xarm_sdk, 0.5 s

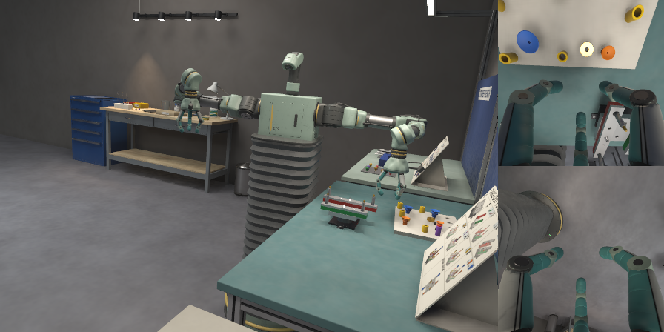R 283 -420 270, 0 0 -100, 1 -100 0, 63, tips 0 -39 147, 34 20 147, -34 20 147. L 276 520 114, 6 0 -100, 85 52 5, 63, tips 0 40 147, 34 -20 147, -34 -20 147. Base. Camera 1818 453 513, -92 -33 -23, -36 93 7
right.set_servo_cartesian([283.2, -420.5, 270.0, -180.0, 0.1, 0.6])
right.set_gripper_position(375)
right.move_thumb(0.0, -38.9, 146.8)
right.move_index(34.5, 20.2, 147.1)
right.move_middle(-33.9, 19.7, 146.9)
left.set_servo_cartesian([275.9, 519.7, 114.1, 177.1, 1.6, 121.3])
left.set_gripper_position(377)
left.move_thumb(0.0, 39.6, 146.6)
left.move_index(34.4, -19.8, 146.5)
left.move_middle(-34.1, -19.7, 146.6)
base.move(0.0, 0.0, 0.0)

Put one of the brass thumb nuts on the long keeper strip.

right.set_servo_cartesian([283.5, -420.2, 270.0, -179.9, 0.1, 0.6])
right.set_gripper_position(372)
right.move_thumb(0.0, -39.6, 146.6)
right.move_index(34.2, 20.1, 147.1)
right.move_middle(-33.6, 19.4, 146.8)
left.set_servo_cartesian([298.7, 584.0, 76.0, 179.7, -0.2, 136.7])
left.set_gripper_position(375)
left.move_thumb(0.0, 39.7, 146.5)
left.move_index(34.7, -19.8, 146.6)
left.move_middle(-34.4, -19.6, 146.6)
